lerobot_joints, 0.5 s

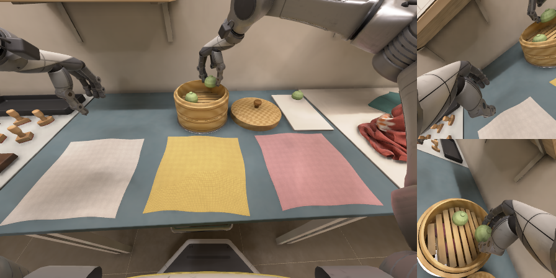R joints 101 51 -74 84 -79 62 -169, 640 -8 939, 0 0 -100, 69 72 0, 41, tips 14 21 134, 26 78 136, 6 78 136, -11 47 60. L joints 82 104 -50 125 -89 74 -132, 472 319 954, 10 0 -99, -99 0 -10, 55, tips 13 -15 134, 24 -86 136, 7 -86 135, -11 -87 131. Torso joints 455. Base. Head 0 46. Camera 135 1 1154, 69 0 -72, 0 -100 0
{"right_j1.pos": 101.5, "right_j2.pos": 50.8, "right_j3.pos": -74.5, "right_j4.pos": 84.0, "right_j5.pos": -78.8, "right_j6.pos": 62.0, "right_j7.pos": -169.1, "right_grip.pos": 39, "right_thumb_x.pos": 13.7, "right_thumb_y.pos": 21.0, "right_thumb_z.pos": 133.9, "right_index_x.pos": 26.2, "right_index_y.pos": 77.9, "right_index_z.pos": 135.6, "right_middle_x.pos": 6.3, "right_middle_y.pos": 78.4, "right_middle_z.pos": 135.8, "right_ring_x.pos": -10.7, "right_ring_y.pos": 47.1, "right_ring_z.pos": 60.0, "left_j1.pos": 82.1, "left_j2.pos": 103.8, "left_j3.pos": -50.1, "left_j4.pos": 125.4, "left_j5.pos": -89.2, "left_j6.pos": 73.9, "left_j7.pos": -131.9, "left_grip.pos": 53, "left_thumb_x.pos": 12.7, "left_thumb_y.pos": -14.9, "left_thumb_z.pos": 134.2, "left_index_x.pos": 24.5, "left_index_y.pos": -86.0, "left_index_z.pos": 135.6, "left_middle_x.pos": 6.8, "left_middle_y.pos": -85.8, "left_middle_z.pos": 135.4, "left_ring_x.pos": -11.5, "left_ring_y.pos": -86.9, "left_ring_z.pos": 131.1, "t1.pos": 454.8, "forward.pos": 0.0, "left.pos": 0.0, "turn_left.pos": 0.0, "pan.pos": 0.0, "tilt.pos": 45.9}

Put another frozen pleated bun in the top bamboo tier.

{"right_j1.pos": 99.1, "right_j2.pos": 49.3, "right_j3.pos": -77.0, "right_j4.pos": 86.3, "right_j5.pos": -81.9, "right_j6.pos": 57.3, "right_j7.pos": -166.7, "right_grip.pos": 26, "right_thumb_x.pos": 13.7, "right_thumb_y.pos": 33.1, "right_thumb_z.pos": 131.9, "right_index_x.pos": 24.6, "right_index_y.pos": 71.8, "right_index_z.pos": 134.6, "right_middle_x.pos": 6.9, "right_middle_y.pos": 72.2, "right_middle_z.pos": 134.4, "right_ring_x.pos": -10.6, "right_ring_y.pos": 47.2, "right_ring_z.pos": 60.0, "left_j1.pos": 82.1, "left_j2.pos": 103.8, "left_j3.pos": -50.1, "left_j4.pos": 125.4, "left_j5.pos": -89.2, "left_j6.pos": 73.9, "left_j7.pos": -131.8, "left_grip.pos": 53, "left_thumb_x.pos": 12.3, "left_thumb_y.pos": -14.3, "left_thumb_z.pos": 133.9, "left_index_x.pos": 24.5, "left_index_y.pos": -86.2, "left_index_z.pos": 135.6, "left_middle_x.pos": 6.8, "left_middle_y.pos": -85.9, "left_middle_z.pos": 135.3, "left_ring_x.pos": -11.5, "left_ring_y.pos": -86.3, "left_ring_z.pos": 131.1, "t1.pos": 455.0, "forward.pos": 0.0, "left.pos": 0.0, "turn_left.pos": 0.0, "pan.pos": 0.0, "tilt.pos": 45.8}
